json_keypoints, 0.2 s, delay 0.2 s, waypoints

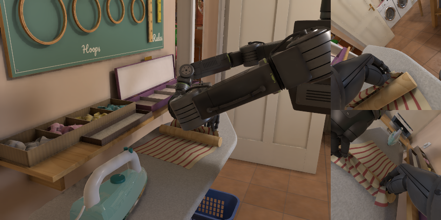R 573 -131 959, -1 -1 -100, 0 100 -1, 0, tips 13 49 99, 19 44 106, 3 39 103, -10 38 103, -23 40 92. L 414 -122 938, 0 1 -100, 0 100 1, 0, tips 14 -39 101, 19 -49 106, 3 -45 105, -11 -42 102, -23 -42 92. Base. Camera 37 911 1366, 48 -82 -30, -87 -50 0
{"right": {"points": [573.2, -130.3, 1078.5, 572.6, -141.1, 958.6, 572.5, -121.1, 958.5], "thumb": [12.7, 48.9, 98.8], "index": [18.8, 44.0, 105.7], "middle": [2.6, 39.4, 103.2], "ring": [-10.1, 38.1, 102.6], "little": [-22.7, 40.1, 91.6]}, "left": {"points": [413.9, -123.2, 1057.6, 413.6, -112.3, 937.7, 413.7, -132.3, 937.5], "thumb": [14.0, -39.3, 101.5], "index": [18.7, -49.3, 105.7], "middle": [3.0, -45.2, 104.5], "ring": [-11.1, -42.0, 102.4], "little": [-22.9, -42.4, 91.9]}, "base": [0.0, 0.0, 0.000]}

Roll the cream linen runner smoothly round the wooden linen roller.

{"right": {"points": [572.3, -100.6, 1077.2, 572.3, -111.2, 957.2, 572.1, -91.2, 957.1], "thumb": [19.4, 74.5, 76.2], "index": [14.9, 18.0, 90.6], "middle": [4.7, 31.0, 97.3], "little": [-22.6, 40.0, 91.6]}, "left": {"points": [416.0, -97.8, 1059.9, 415.5, -86.6, 939.9, 415.6, -107.0, 939.8], "thumb": [17.5, -64.5, 85.4], "index": [16.8, -29.2, 96.9], "middle": [3.9, -36.9, 100.3], "ring": [-10.8, -41.5, 101.8], "little": [-22.7, -43.3, 91.9]}}
